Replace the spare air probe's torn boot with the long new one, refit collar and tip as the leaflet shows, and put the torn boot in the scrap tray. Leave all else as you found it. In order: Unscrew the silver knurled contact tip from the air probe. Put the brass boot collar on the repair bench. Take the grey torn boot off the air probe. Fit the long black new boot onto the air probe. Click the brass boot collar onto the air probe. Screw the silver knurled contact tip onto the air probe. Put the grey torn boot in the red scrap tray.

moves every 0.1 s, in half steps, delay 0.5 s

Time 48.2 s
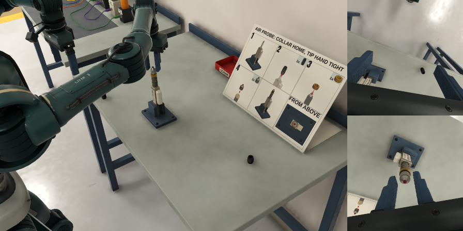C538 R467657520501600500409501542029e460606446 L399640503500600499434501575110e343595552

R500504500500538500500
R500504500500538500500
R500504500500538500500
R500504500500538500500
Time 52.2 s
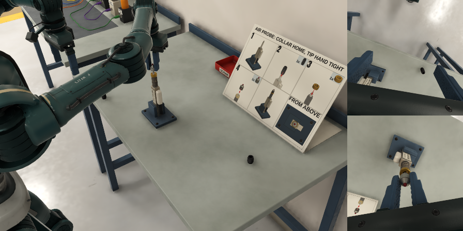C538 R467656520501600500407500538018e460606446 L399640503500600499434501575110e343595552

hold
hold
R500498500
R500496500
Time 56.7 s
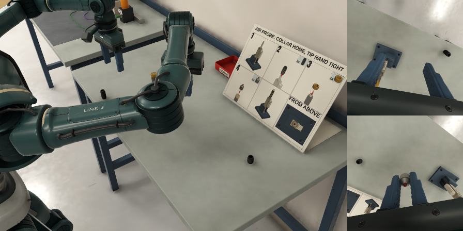C538 R494647467500600500403500524018e482603394 L438648513499600499434500575068e368599544

hold
hold
L500498500
hold
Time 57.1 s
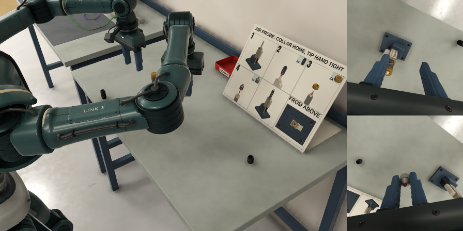C538 R494647467500600500403500524018e482603394 L452651517500600499434501575055e379601536

L504500501500500500496
L519504505
L535510508500500500492
L545514509
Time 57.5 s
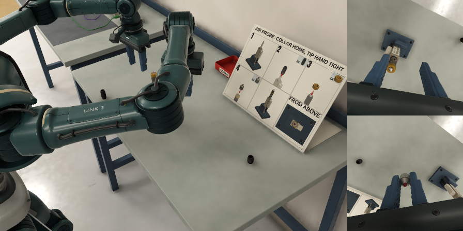C538 R494647467500600500403500524018e482603394 L455652518500600499434501575055e382602534

L546516510500500500496
L533516507
L517516504500500500496
L509514502
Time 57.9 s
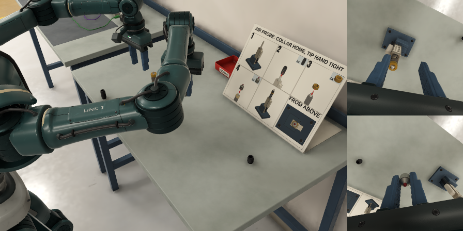C538 R493647467500600500403500524018e482603394 L457652518500600499434501575047e383602533

L506510502
L503506503
hold
hold
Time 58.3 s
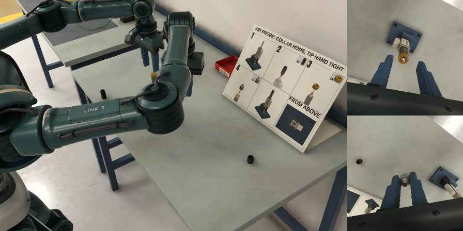C538 R494647467500600500403500524018e482603394 L466655520500600499434501575039e391604524

hold
L500504500
L500512497500500500497
L500518497
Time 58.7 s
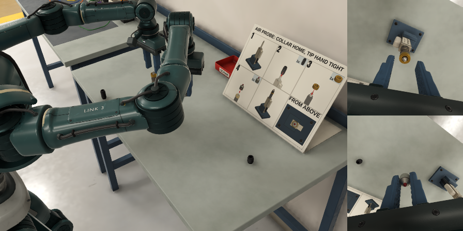C538 R494647467500600500403500524018e482603394 L467657521500600499434501575039e392606523

L500522500500500500497
L500520500
L500514500
L500508500
hold
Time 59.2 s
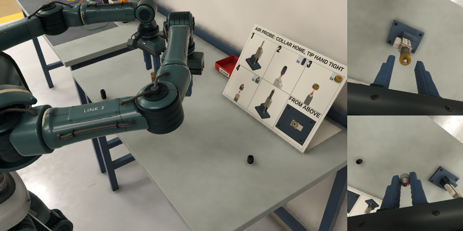C538 R494647467500600500403500524018e482603394 L467659520500600499434501575036e392606523

hold
hold
L498498499500500500466
hold
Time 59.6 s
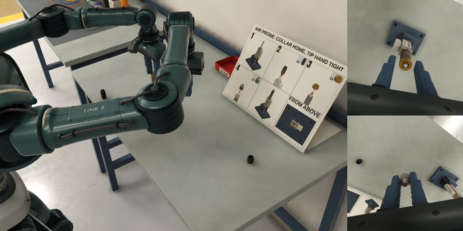C538 R494647467500600500403500524018e482603394 L467663520500600499434501575034e392608523

L500500500
hold
hold
hold
hold
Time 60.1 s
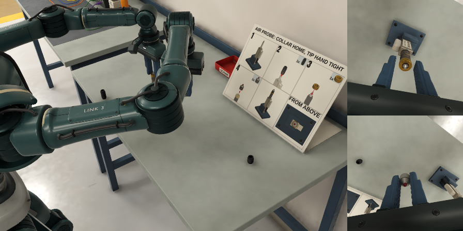C538 R494647467500600500403500524018e482603394 L467663520500600499434501575029e392609523

hold
L502498501
hold
L500496500
L500494500
L500492500
hold
L500492500
hold
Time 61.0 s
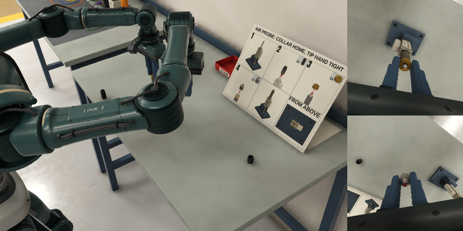C538 R494647467500600500403500524018e482603394 L466663520500600499434501575020e392609523

L500498500
L500496500
hold
hold
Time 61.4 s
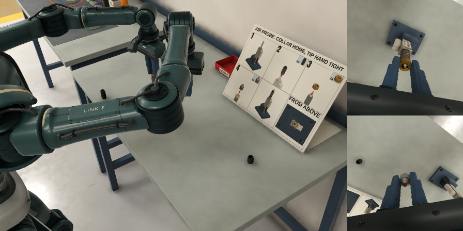C538 R494647467500600500403500524018e482603394 L466662520500600499434501575020e392608523

hold
L500498500
L500496500
L500494500
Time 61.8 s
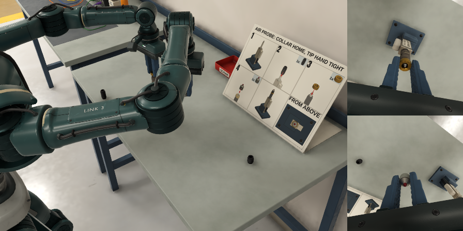C538 R494647467500600500403500524018e482603394 L466661520500600499434501575020e392608523

L500494500
L500494500
L500494500
L500494500
L500494500
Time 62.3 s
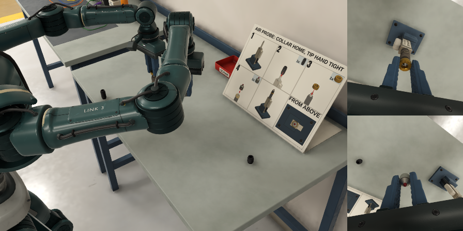C538 R494647467500600500403500524018e482603394 L466660520500600499434501575020e392608523

L500494500
L500494500
L500494500
L500496500
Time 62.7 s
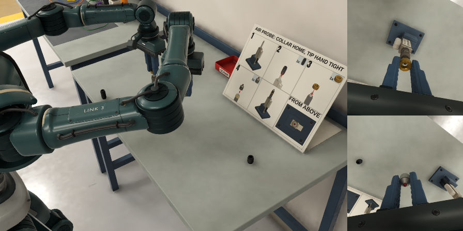C538 R494647467500600500403500524018e482603394 L467659520500600499434501575020e392607523

L500496500
L500494500
L500494500
L500496500
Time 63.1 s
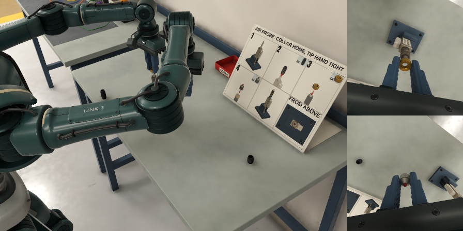C538 R494647467500600500403500524018e482603394 L467658520500600499434501575020e392606523

hold
hold
L492498504e488490511
L482496509
